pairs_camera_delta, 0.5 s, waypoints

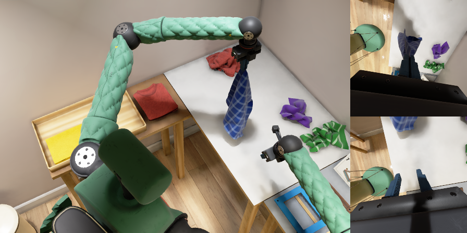R 397 160 1586, -16 23 96, 89 -40 24, 40. L 286 -209 1548, 4 57 82, 88 -40 24, 2. Base. Camera 1620, -4 -57 -82

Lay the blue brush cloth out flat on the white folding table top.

R: position x=-9 y=-60 z=+45 rotation rx=+31.1 ry=-14.2 rz=+8.4 | L: position x=+0 y=+0 z=+0 grip=+3 | base forward=+0 left=+0 turn_left=+0.0
